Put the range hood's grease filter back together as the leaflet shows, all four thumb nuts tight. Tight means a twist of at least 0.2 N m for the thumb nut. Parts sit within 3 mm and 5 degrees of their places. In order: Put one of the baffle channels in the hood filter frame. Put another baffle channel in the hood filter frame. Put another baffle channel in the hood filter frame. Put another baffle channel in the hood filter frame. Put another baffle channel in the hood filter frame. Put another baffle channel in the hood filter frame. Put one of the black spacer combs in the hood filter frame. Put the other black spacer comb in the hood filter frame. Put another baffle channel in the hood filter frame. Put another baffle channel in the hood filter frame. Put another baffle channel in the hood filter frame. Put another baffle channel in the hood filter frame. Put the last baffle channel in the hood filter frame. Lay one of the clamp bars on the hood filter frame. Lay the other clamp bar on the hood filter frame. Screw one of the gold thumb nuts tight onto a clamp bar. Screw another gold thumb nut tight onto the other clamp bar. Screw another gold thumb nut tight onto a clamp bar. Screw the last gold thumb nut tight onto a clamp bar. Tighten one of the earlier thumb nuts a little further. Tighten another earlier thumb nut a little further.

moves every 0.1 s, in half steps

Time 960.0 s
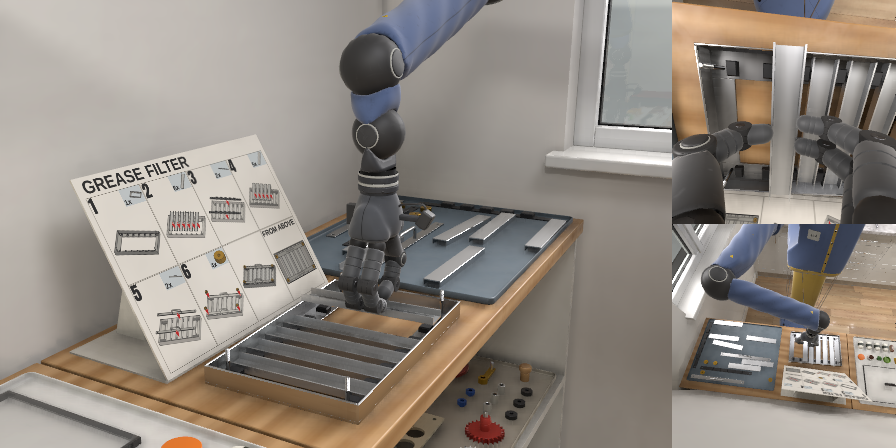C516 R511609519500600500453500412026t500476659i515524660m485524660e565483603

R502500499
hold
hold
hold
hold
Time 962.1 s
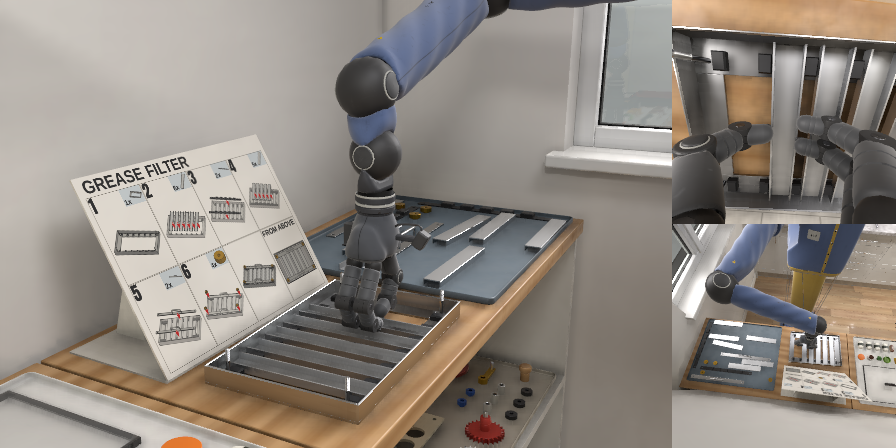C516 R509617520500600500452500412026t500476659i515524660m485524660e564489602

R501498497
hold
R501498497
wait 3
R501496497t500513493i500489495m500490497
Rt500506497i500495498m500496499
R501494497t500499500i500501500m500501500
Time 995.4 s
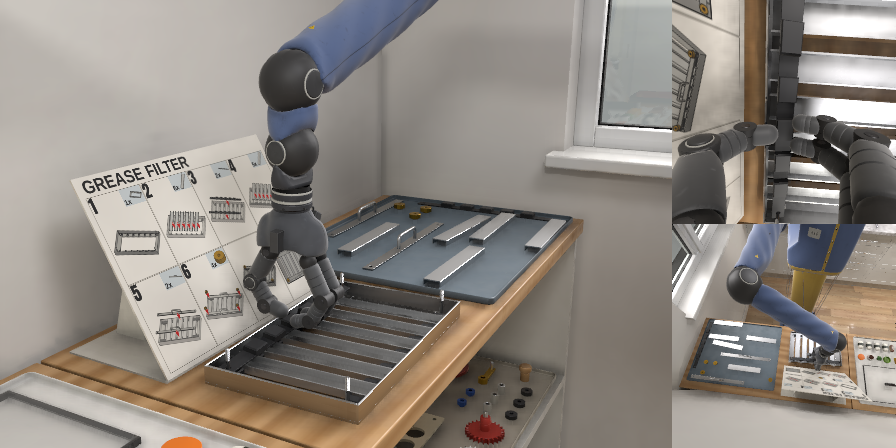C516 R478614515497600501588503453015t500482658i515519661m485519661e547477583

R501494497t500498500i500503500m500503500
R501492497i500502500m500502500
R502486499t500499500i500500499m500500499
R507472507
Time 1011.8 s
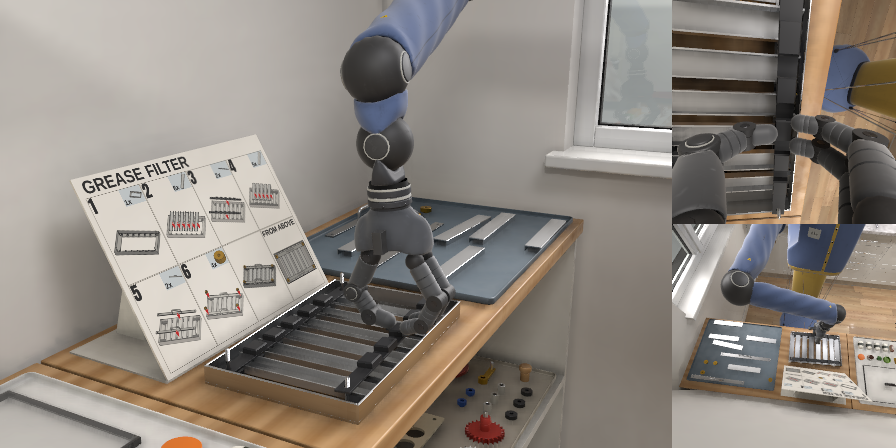C516 R517609494509599495587490451014t500481659i515517661m485518660e551482589

hold
R499498496
hold
hold
R502498496
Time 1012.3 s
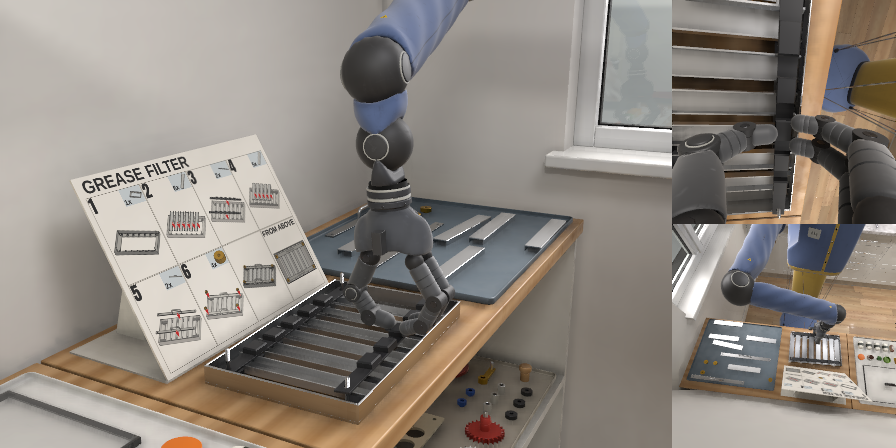C516 R517609494509599495587490451014t500481659i515517661m485518660e551482588

R502498496500502500500
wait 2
R501498497
hold
R499498498500498500500
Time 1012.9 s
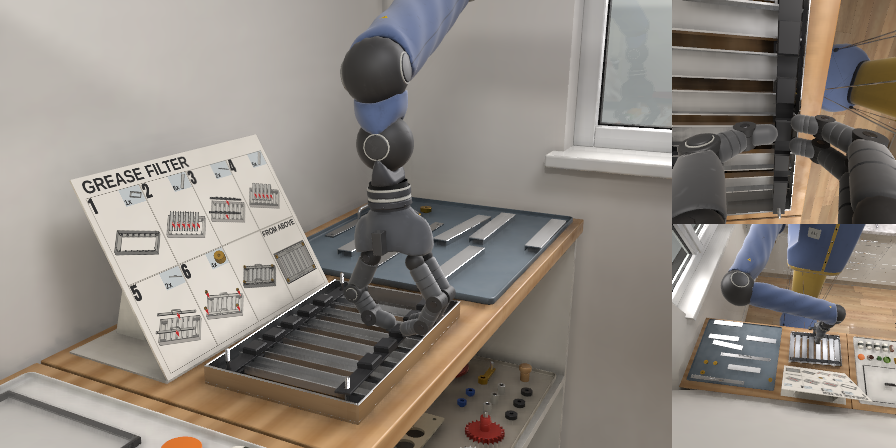C516 R517609494509599495587490451014t500481659i515517661m485518660e551482589

hold
R499498498
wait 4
R501500497
R502500496
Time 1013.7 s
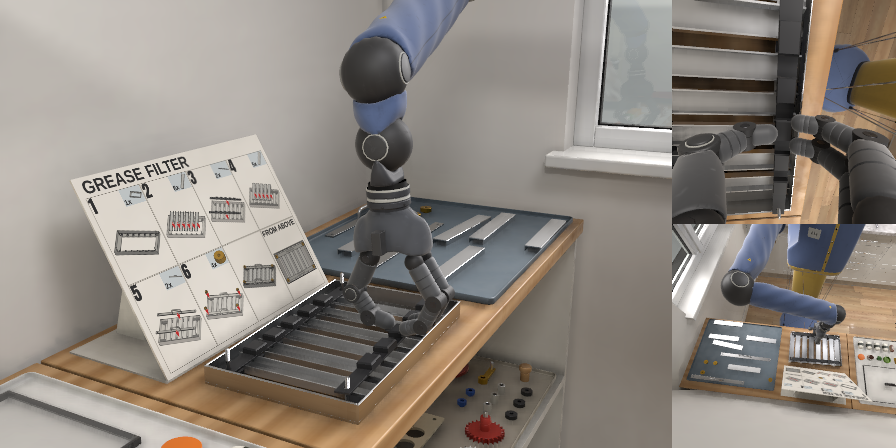C516 R517609494509599495587489452014t500481659i515517661m485518660e551482589

hold
hold
hold
R501500497
R501504497
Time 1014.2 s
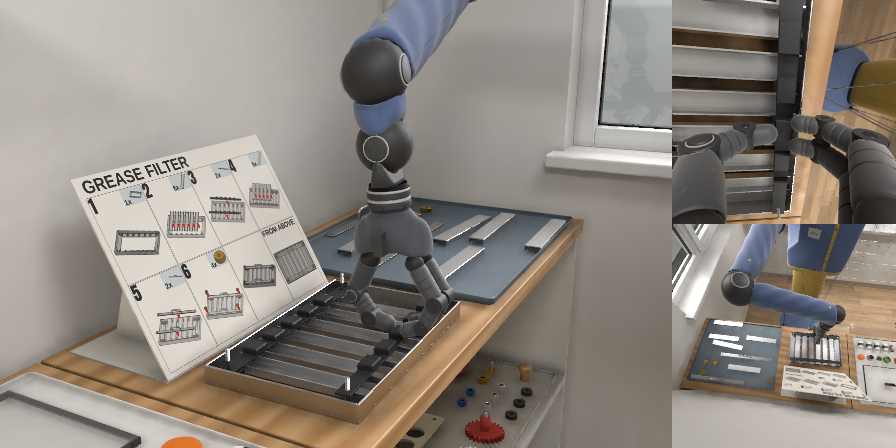C516 R517610494509599495587489452014t500481659i515517661m485518660e551483589

R501508497
R501508497
R501508497
R501510497
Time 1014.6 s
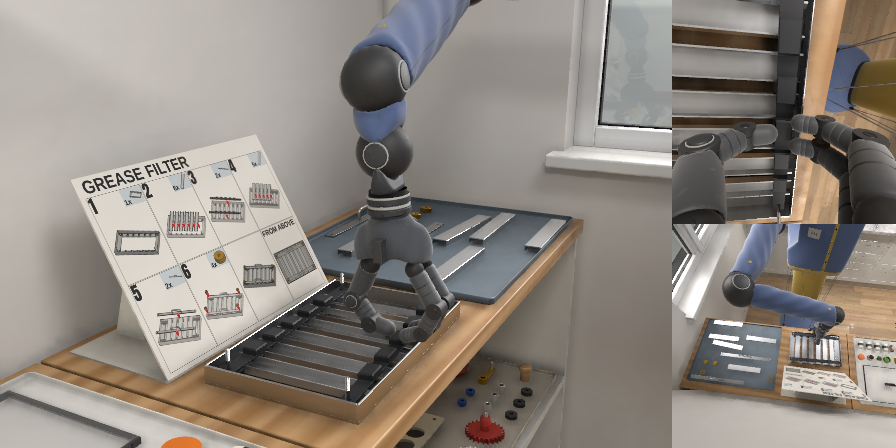C516 R517612494509599495587489452014t500481659i515517661m485517660e551484588

R501510497
R501510497
R501510497
R501508497
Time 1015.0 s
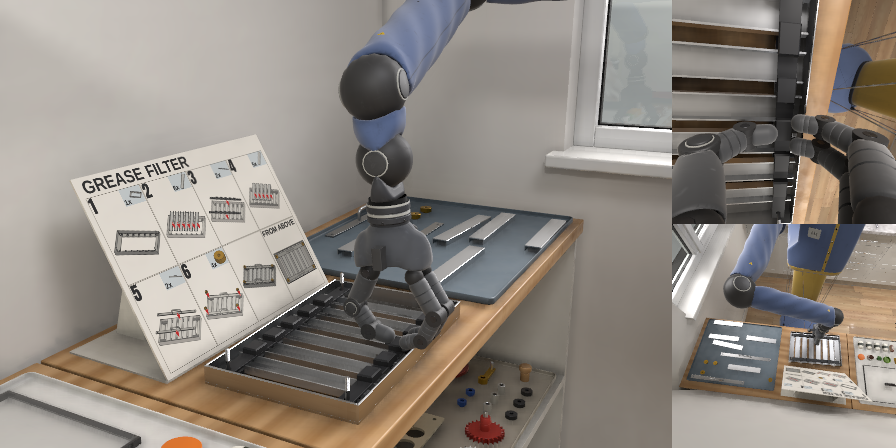C516 R517614494509599495587489452014t500481659i515518661m485518660e551486588

R501506497
R501498497
hold
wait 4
Rt500503498i500497499m500498499
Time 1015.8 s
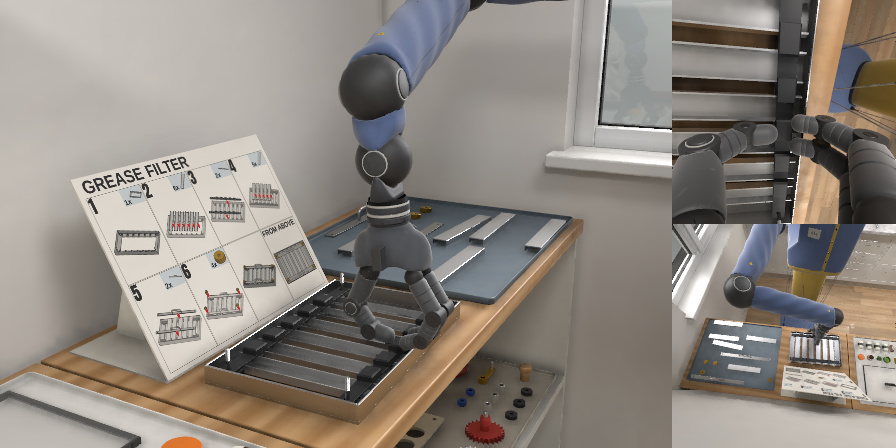C516 R517614494509599495587489452014t500481659i515518660m485518660e551486588

R501496497t500501500i500499500m500499500
R501494497t500498500i500502500m500502500
R501494497t500497500i500503500m500503500
R501492497
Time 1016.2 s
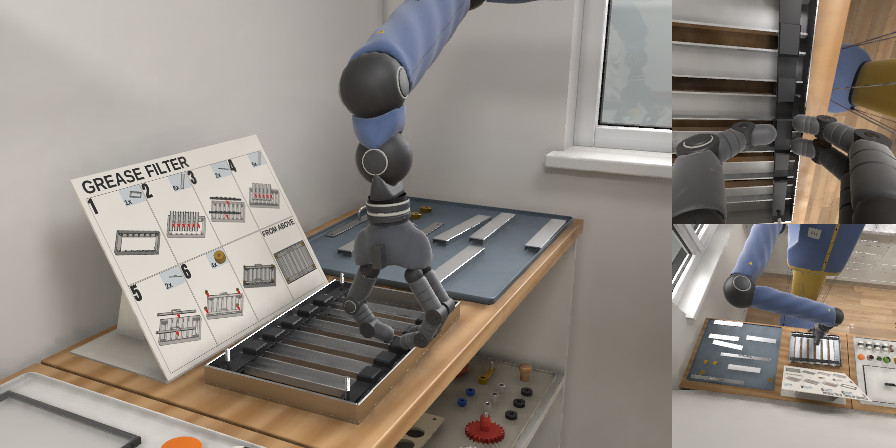C516 R517614494509599495587489452018t500479659i515519661m485520660e551486588

R502488499t500499500m500501500
R505472507
R508458522
R519462552501500502500
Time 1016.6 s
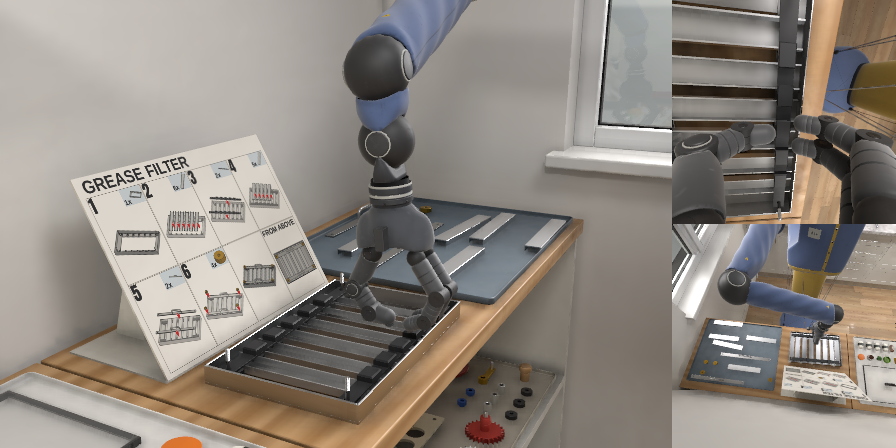C516 R518607498509599495587490452020t500478659i515521661m485520660e553482591

R530474582501502502500
R536484594501502502500e571476575
R536492597501502502500
R535496597504502502500
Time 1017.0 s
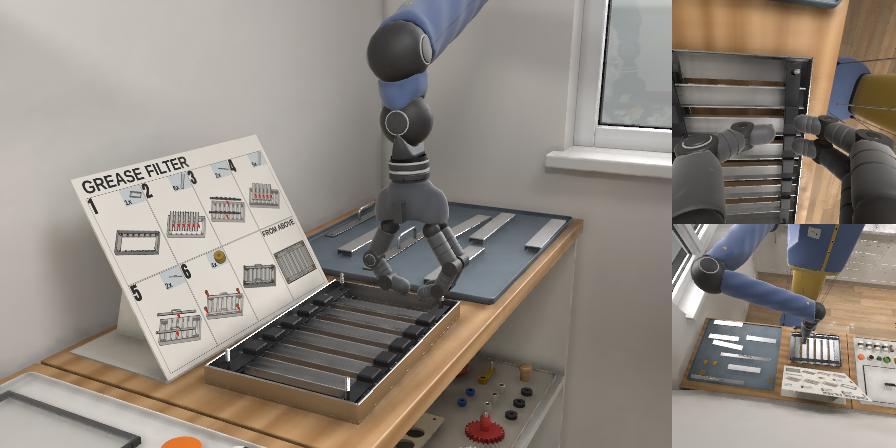C516 R526605520507600496586492450020t500478659i515521661m485520660e568477606

R535498597504502502500
R535498597502502503500e589488562
R535498597502502503500e590486560
R538496598502502503500e595490556
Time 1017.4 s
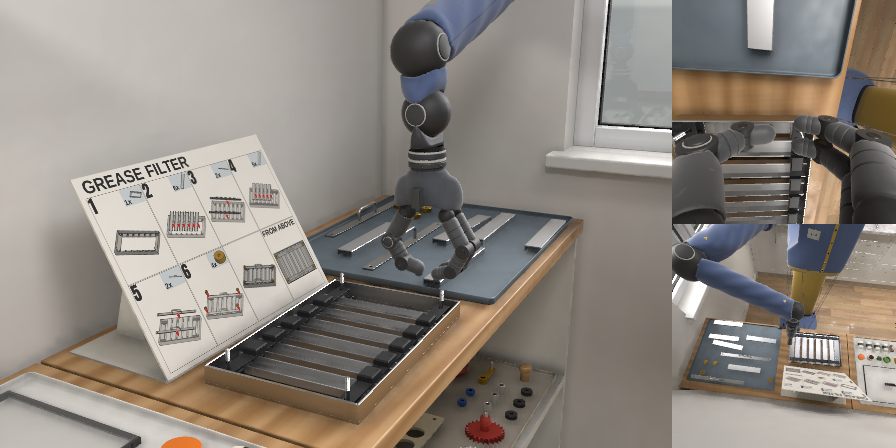C516 R533605539504600497586495449020t500478659i515521661m485520660e588474620

R535496597504504502500e595492553
R537502596e593498547
R534494598504502502500e596486543
R535496597502502503500e597488538
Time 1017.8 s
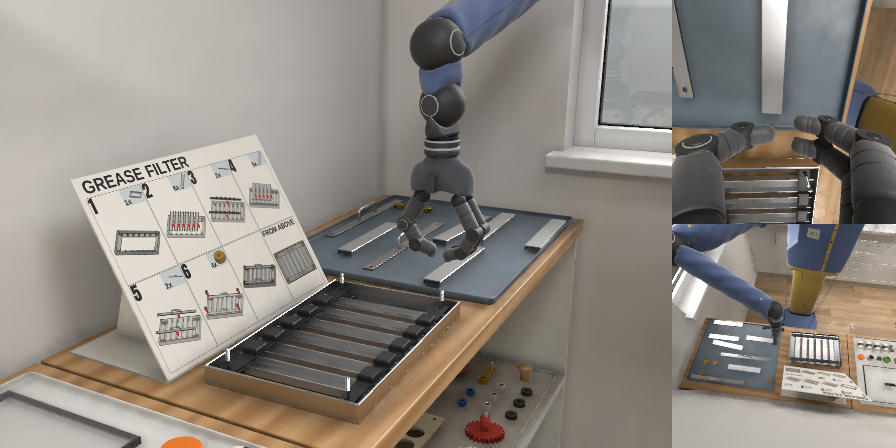C516 R541604562502600498585497447020t500478659i515521661m485520660e608472631

R536500597502502503500
R536500594
R534500591504502502500
R529502577e570496517
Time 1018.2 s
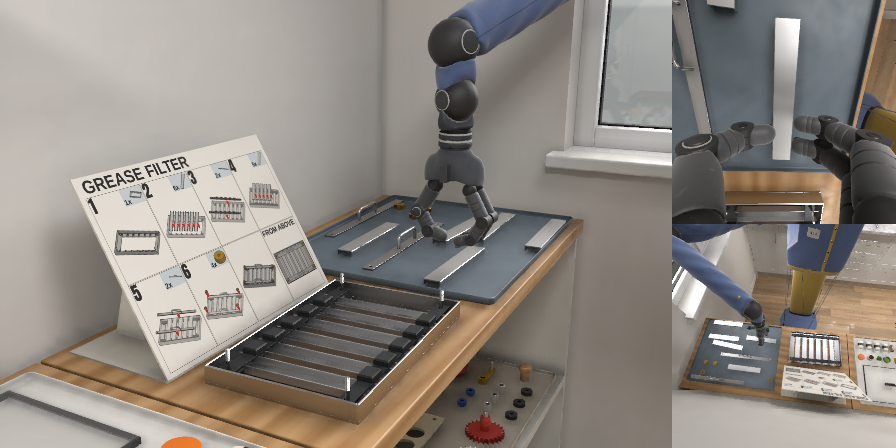C516 R550605586500600499584500446020t500478659i515521661m485520660e629471637

R523504562
R514508541
R508514522
R503508508
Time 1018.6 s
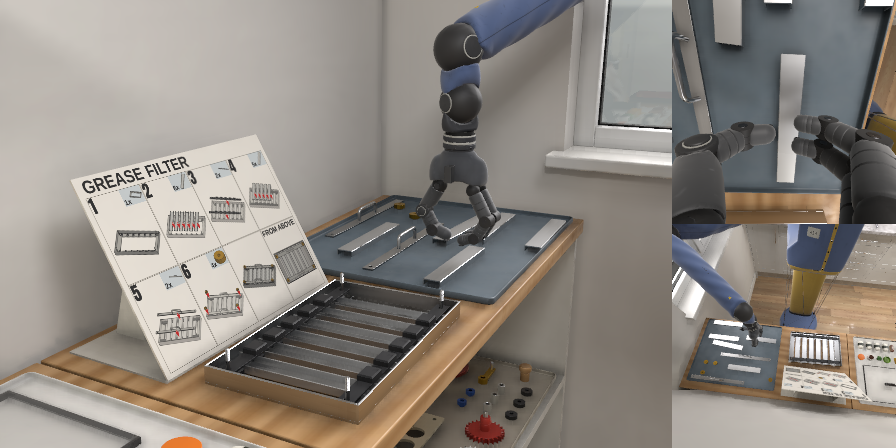C516 R552608594500600500584500446020t500478659i515521661m485520660e637472639

hold
hold
hold
hold
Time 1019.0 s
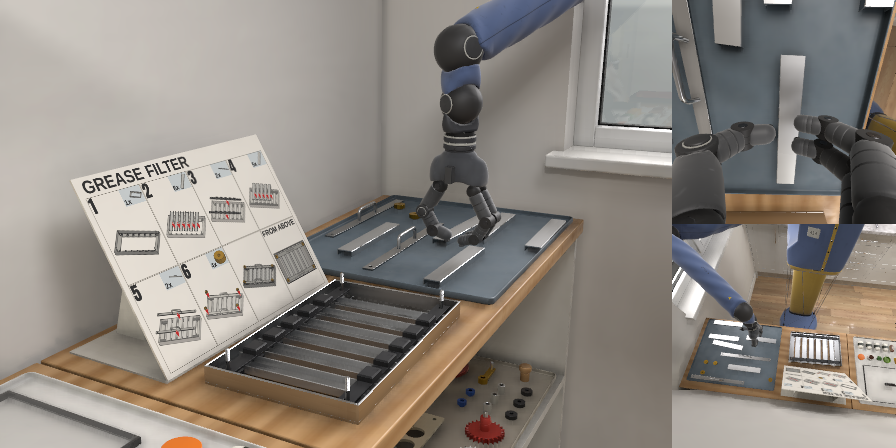C516 R552608594500600500584500446020t500478659i515521661m485520660e637472639

R508512494500498500500t500493500i500507500m500507500
R513526491500496500500
R512532492500496500500t500494500
R504528495
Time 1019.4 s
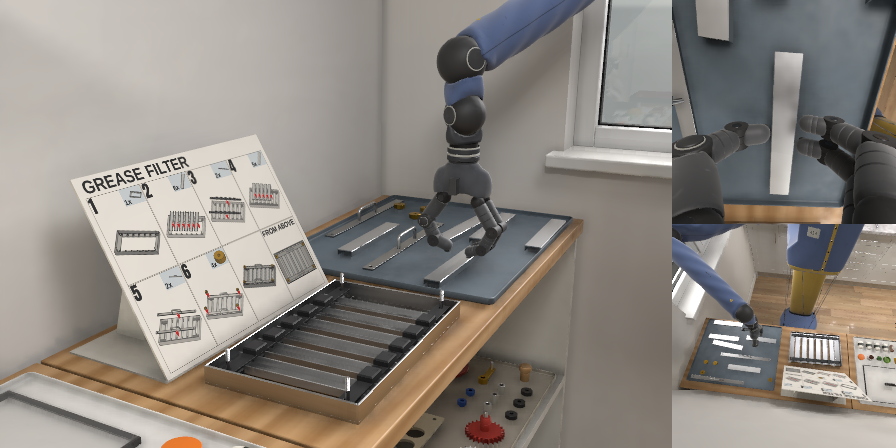C516 R554613593500600500585500448032t500472659i515527661m485526660e637475639

R501522497
R501516497i500500499
R501506497
hold
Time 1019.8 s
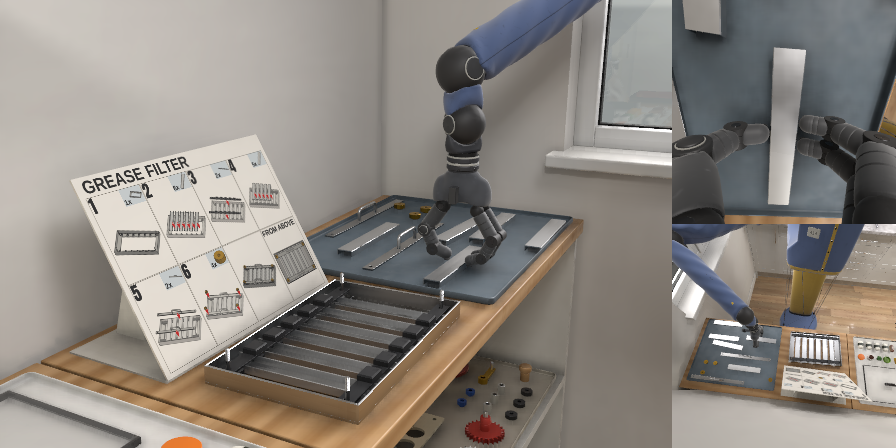C516 R554617593500600500585500448034t500471659i515527660m485527660e636477639

hold
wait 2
R501498497t500509500i500492500m500491500
Rt500501499i500499500m500499499
R501498497t500503498i500498499m500497498
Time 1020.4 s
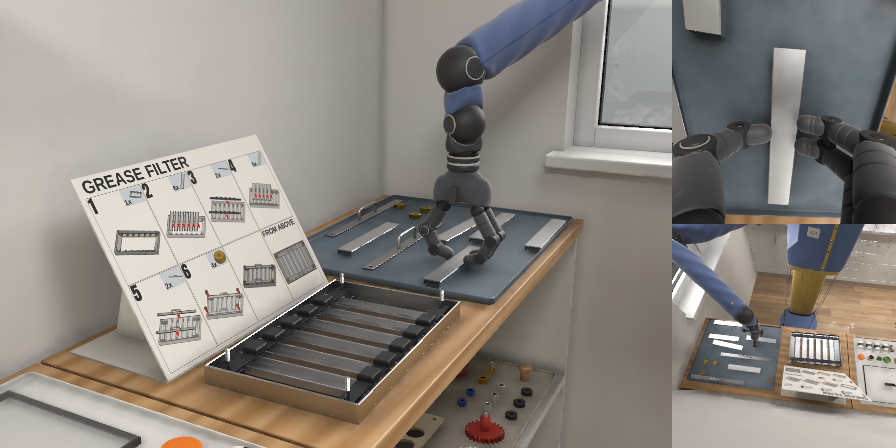C516 R554617593500600500585500448028t500474658i515524660m485524660e636477639

Rt500500499i500499500m500498499
Rt500502499i500497499m500496499
R501498497t500503499
hold
Ri500497499m500496499
R501484497t500504499
R499460496i500496499m500495499
